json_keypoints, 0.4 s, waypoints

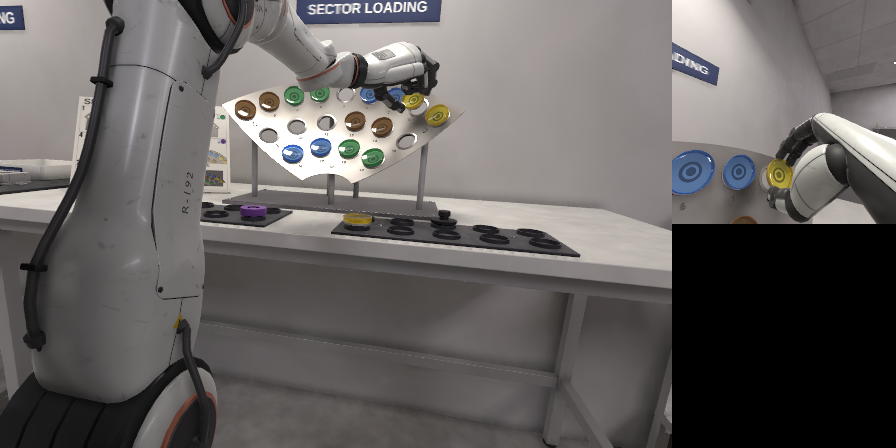R 804 -179 1133, 80 -36 -48, 9 -72 69, 46, tips 21 31 176, 33 98 178, 8 99 177, -14 61 79, -31 59 72. Base. Camera -144 -202 1007, 96 20 -21, 21 -98 5
{"arm": {"points": [707.7, -135.7, 1190.6, 801.0, -155.3, 1110.7, 806.8, -202.4, 1156.0], "thumb": [21.4, 31.5, 176.0], "index": [33.4, 98.1, 177.7], "middle": [7.8, 98.6, 177.4], "ring": [-14.1, 60.5, 79.1], "little": [-31.2, 59.5, 71.8]}, "base": [0.0, 0.0, 0.000]}

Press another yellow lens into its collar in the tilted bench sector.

{"arm": {"points": [707.1, -137.8, 1190.5, 801.0, -162.6, 1115.7, 805.6, -199.3, 1150.9], "thumb": [25.2, 68.3, 165.1], "index": [31.3, 79.9, 172.8], "middle": [8.2, 81.5, 171.6], "ring": [-14.3, 60.8, 78.9], "little": [-30.6, 59.5, 71.7]}}
